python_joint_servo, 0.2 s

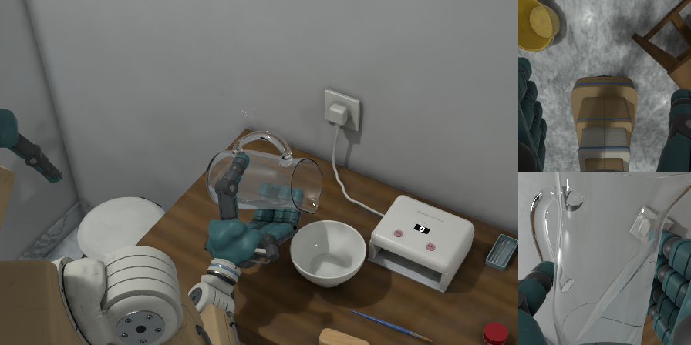R joints -7 14 87 61 45 101, 525 -501 189, 75 -56 34, -4 -57 -82, 104, tips 0 -69 180, 43 61 183, 14 61 183, -14 61 183, -43 61 183. L joints 63 -9 59 4 -117 116, 620 -9 228, -1 0 -100, 0 -100 0, 156, tips 0 97 180, 43 -93 183, 14 -93 183, -14 -93 183, -43 -93 183. Torso joints 497. Camera -649 -286 1388, 70 -13 -70, -22 -98 -4
right.servo_j([-0.120, 0.241, 1.524, 1.068, 0.793, 1.763])
right.gripper.move(0.104)
right.move_thumb(0.000, -0.069, 0.180)
right.move_index(0.043, 0.061, 0.183)
right.move_middle(0.014, 0.061, 0.183)
right.move_ring(-0.014, 0.061, 0.183)
right.move_little(-0.043, 0.061, 0.183)
left.servo_j([1.100, -0.160, 1.028, 0.078, -2.036, 2.016])
left.gripper.move(0.156)
left.move_thumb(0.000, 0.097, 0.180)
left.move_index(0.043, -0.093, 0.183)
left.move_middle(0.014, -0.093, 0.183)
left.move_ring(-0.014, -0.093, 0.183)
left.move_little(-0.043, -0.093, 0.183)
torso.move(0.497)

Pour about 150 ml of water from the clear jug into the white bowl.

right.servo_j([-0.117, 0.240, 1.529, 1.075, 0.801, 1.777])
right.gripper.move(0.089)
right.move_thumb(0.000, -0.045, 0.180)
right.move_index(0.043, 0.048, 0.183)
right.move_middle(0.014, 0.048, 0.183)
right.move_ring(-0.014, 0.048, 0.183)
right.move_little(-0.043, 0.048, 0.183)
left.servo_j([1.099, -0.160, 1.030, 0.077, -2.036, 2.016])
